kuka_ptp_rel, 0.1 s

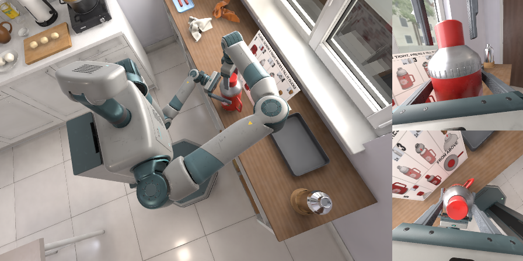R joints 94 -7 -95 85 -86 85 -38, 518 182 274, 1 0 -100, -77 -64 0, 90. L joints -3 -8 28 113 -98 80 -74, 533 163 167, 64 -77 0, -77 -64 0, 128. Torso joints 800. Base. Camera 268 -337 1174, -2 35 -94, 92 -35 -15

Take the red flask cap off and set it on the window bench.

R: GRIP(50.0)
L: GRIP(88.0)
